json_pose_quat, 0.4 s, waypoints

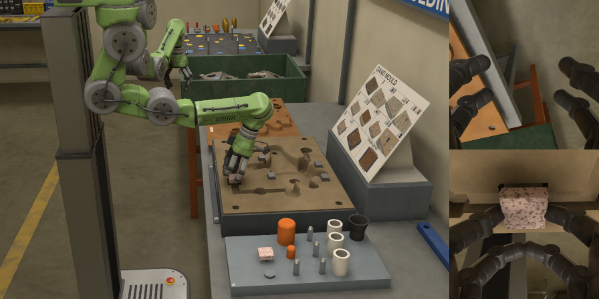R 380 -133 113, -36 0 -93, 1 -100 0, 34, tips 19 -24 146, 18 26 146, -18 6 141, -18 -6 141. L 202 561 195, 0 0 -100, -95 32 0, 63, tips 18 39 147, 18 -39 147, -18 -39 147, -18 39 147. Base. Camera 262 -1553 891, 6 90 -43, 100 -7 0
{"right": {"position": [0.380, -0.133, 0.113], "rotation": [0.001, 0.983, 0.004, -0.186], "gripper": 0.034, "thumb": [0.019, -0.024, 0.146], "index": [0.018, 0.026, 0.146], "middle": [-0.018, 0.006, 0.141], "ring": [-0.018, -0.006, 0.141]}, "left": {"position": [0.202, 0.561, 0.195], "rotation": [0.001, 0.584, -0.812, 0.000], "gripper": 0.063, "thumb": [0.018, 0.039, 0.147], "index": [0.018, -0.039, 0.147], "middle": [-0.018, -0.039, 0.147], "ring": [-0.018, 0.039, 0.147]}, "base": [0.000, 0.000, 0.000]}

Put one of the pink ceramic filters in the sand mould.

{"right": {"position": [0.379, -0.132, 0.106], "rotation": [-0.003, 0.982, 0.004, -0.191], "gripper": 0.019, "thumb": [0.019, -0.006, 0.140], "index": [0.018, 0.000, 0.137], "middle": [-0.018, -0.001, 0.138], "ring": [-0.018, 0.000, 0.138]}, "left": {"index": [0.018, -0.040, 0.147]}}
